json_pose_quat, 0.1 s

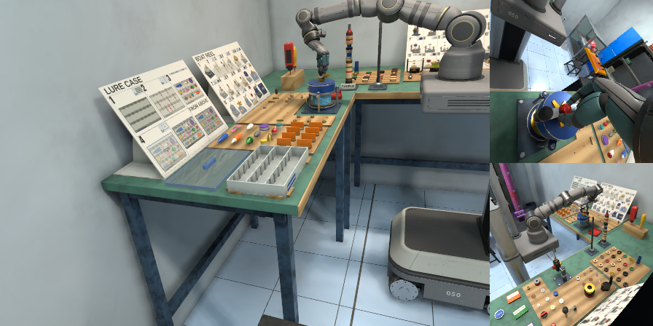R 533 27 952, 0 0 -100, -68 73 0, 10, tips 13 23 105, 13 53 106, 5 37 62. Base. Camera 232 1420 1223, 41 -81 -42, -91 -40 -11
{"arm": {"position": [0.533, 0.027, 0.952], "rotation": [0.001, 0.364, -0.931, 0.000], "gripper": 0.010, "thumb": [0.013, 0.023, 0.105], "index": [0.013, 0.053, 0.106], "middle": [0.005, 0.037, 0.062]}, "base": [0.000, 0.000, 0.000]}

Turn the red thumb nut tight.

{"arm": {"rotation": [0.000, 0.364, -0.931, 0.000], "gripper": 0.000, "thumb": [0.014, 0.038, 0.101], "index": [0.015, 0.039, 0.101], "middle": [0.005, 0.037, 0.059]}}
